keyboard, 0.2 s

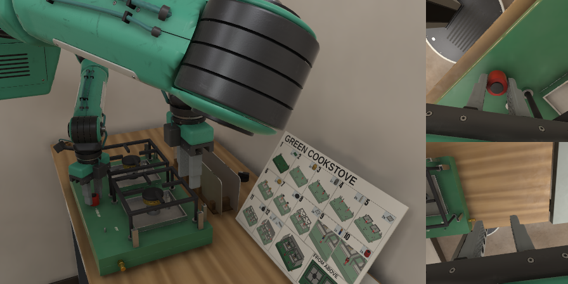R -36 395 686, 0 100 0, 48 0 -88, 40. L -321 632 965, 0 100 0, 47 0 88, 29. Base. Camera 717, 1 42 91, 100 -3 0

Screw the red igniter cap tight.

L> e17 x6
